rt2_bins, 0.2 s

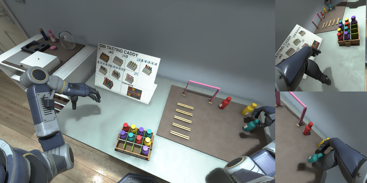R 477 -561 106, 1 0 -100, 99 -11 1, 38, tips 14 21 125, 24 73 126, 7 73 126, -10 40 66, -21 39 59. L 428 299 183, 0 0 -100, -50 87 0, 96, tips 15 12 123, 21 -106 124, 4 -106 125, -13 -107 122, -28 -104 102. Base. Camera 109 9 710, 63 8 -78, 12 -99 0

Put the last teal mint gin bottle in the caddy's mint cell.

0 128 128 128 128 128 128 186 129 132 128 128 123 128 128 124 128 128 128 128 128 128 128 128 128 128 128 128 128 0 128 128 128 128 128 128 128 128 128 128 128 128 128 128 128 128 128 128
